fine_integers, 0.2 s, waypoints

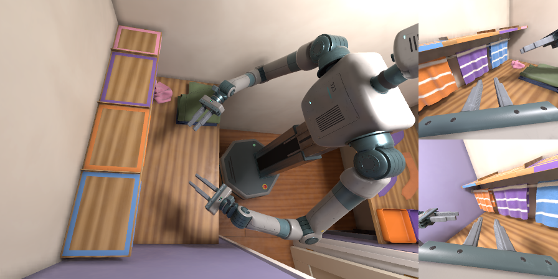R 622 -103 298, 74 62 -26, 48 -76 -44, 34. L 649 157 275, 61 -73 -31, -77 -64 0, 34. Base. Camera 768 282 1202, -22 -31 -92, -97 17 17
62184,-10330,29797,-20604,-2261,-13205,3360,64890,15740,27504,19978,-9316,14485,3357,0,0,0

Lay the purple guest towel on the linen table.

62790,-8085,30896,-20339,-5525,-13802,3360,64872,15751,27518,19968,-9316,14486,3357,12,-3,-2
